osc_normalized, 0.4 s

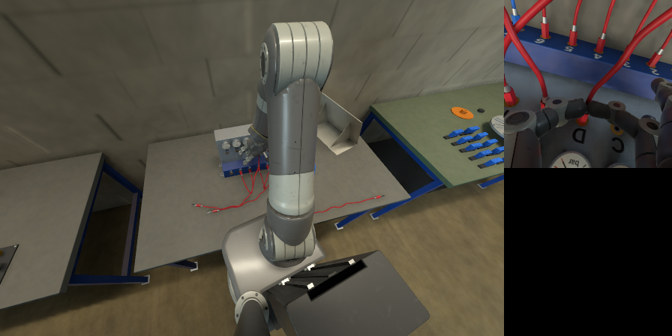R 535 -142 959, 33 -13 -93, 1 99 -14, 0, tips 0 -14 160, 30 95 177, 0 9 160, -30 94 176. Base. Head -24 56. Camera 4 128 1697, 51 -22 -83, -40 -91 0

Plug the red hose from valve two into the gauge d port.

[0.000, 0.000, 0.000, 0.000, 0.000, 0.000, 0.82, 0.000, -0.096, 0.037, 0.000, 0.172, -0.112, 0.000, 0.151, 0.055, 0.000, 0.161, -0.096, 0.000, 0.000, 0.000, 0.000, 0.000]
